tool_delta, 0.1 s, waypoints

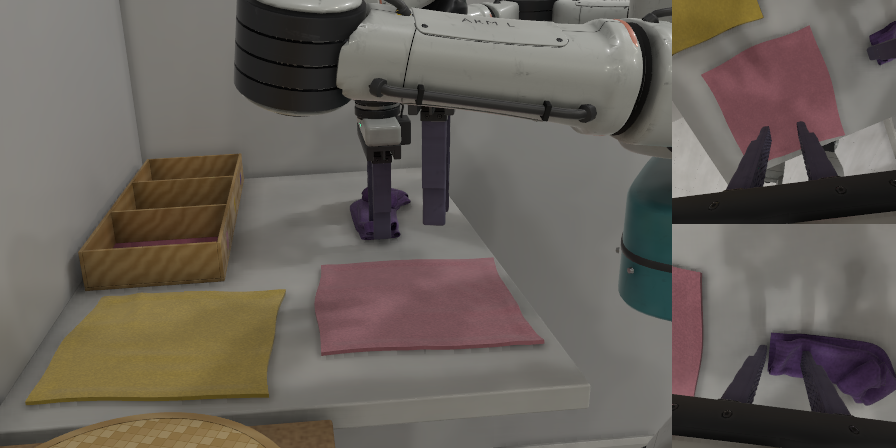R 49 353 989, 0 100 7, -7 -7 100, 50. L 103 258 764, 0 100 -1, 22 1 97, 38. Base. Camera 373, -2 34 94, 100 5 0

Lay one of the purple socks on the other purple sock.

R500501509500500500483 L499500501 B500500500
